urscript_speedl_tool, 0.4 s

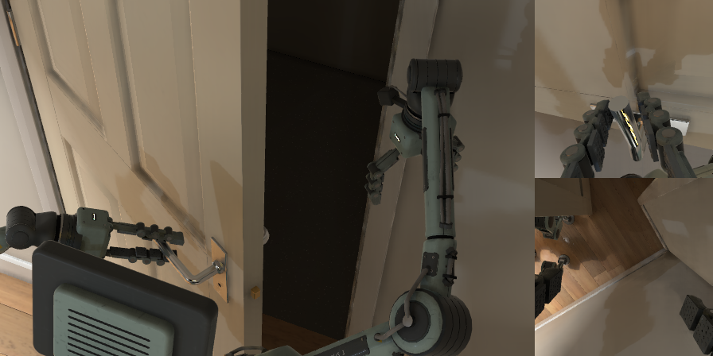R 243 1052 875, 0 100 0, 92 0 39, 116. L -150 1186 851, 94 34 10, 31 -92 26, 30. Camera 2200, 1 76 65, 100 -1 0

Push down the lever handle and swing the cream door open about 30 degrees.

speedl(in_tool([0.000, 0.000, 0.000, 0.00, 0.00, 0.00]), a=5) # right
rq_move(0) # right
speedl(in_tool([0.002, 0.002, -0.019, -0.01, -0.01, -0.02]), a=5) # left
rq_move(91) # left
